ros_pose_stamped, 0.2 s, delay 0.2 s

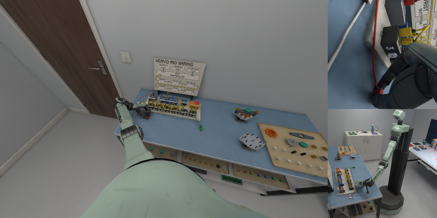R 680 54 18, -46 -49 -74, 70 -71 3, 1, tips 19 41 149, 21 71 151, 8 52 90, -13 49 79. Base. Head -8 50. Camera 106 -10 778, 64 -9 -76, -13 -99 0
pose: {position: {x: 0.6802, y: 0.0538, z: 0.0177}, orientation: {x: 0.866, y: 0.348, z: -0.326, w: 0.150}}
gripper: {position: 0.0012}
thumb: {thumb_x: 0.0191, thumb_y: 0.0409, thumb_z: 0.1489}
index: {index_x: 0.0212, index_y: 0.0706, index_z: 0.1508}
middle: {middle_x: 0.0082, middle_y: 0.0519, middle_z: 0.0897}
ring: {ring_x: -0.0134, ring_y: 0.0486, ring_z: 0.0794}
base: {forward: 0.0000, left: 0.0000, turn_left: 0.000}
head: {pan: -0.133, tilt: 0.869}

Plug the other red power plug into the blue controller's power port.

pose: {position: {x: 0.6794, y: 0.0535, z: 0.0159}, orientation: {x: 0.866, y: 0.348, z: -0.327, w: 0.148}}
gripper: {position: 0.0000}
thumb: {thumb_x: 0.0226, thumb_y: 0.0708, thumb_z: 0.1372}
index: {index_x: 0.0273, index_y: 0.0411, index_z: 0.1368}
middle: {middle_x: 0.0082, middle_y: 0.0524, middle_z: 0.0846}
ring: {ring_x: -0.0134, ring_y: 0.0486, ring_z: 0.0750}
head: {pan: -0.131, tilt: 0.869}
